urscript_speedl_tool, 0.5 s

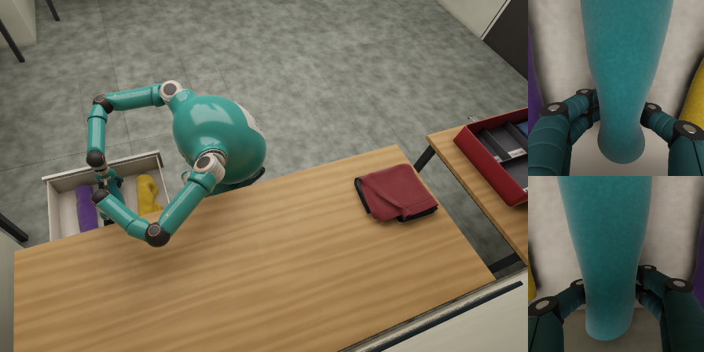R -619 1454 856, 1 100 1, -94 2 -35, 24, tips 0 -26 146, 12 15 147, -12 15 146. L -548 1454 668, 1 100 1, 94 -2 35, 24, tips 0 25 146, 12 -15 147, -12 -16 147. Base. Camera 2130, 7 83 55, 100 -8 0

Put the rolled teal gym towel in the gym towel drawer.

speedl(in_tool([0.000, 0.000, 0.000, 0.00, 0.00, 0.00]), a=5) # right
rq_move(48) # right
set_thumb([0.000, -0.073, 0.001]) # right
set_index([0.000, 0.091, 0.001]) # right
set_middle([0.000, 0.093, 0.000]) # right
speedl(in_tool([0.000, 0.000, 0.000, 0.00, 0.00, 0.00]), a=5) # left
rq_move(59) # left
set_thumb([0.000, 0.068, 0.001]) # left
set_index([0.000, -0.087, 0.002]) # left
set_middle([0.000, -0.085, 0.002]) # left
set_base([0.000, 0.000, 0.000])
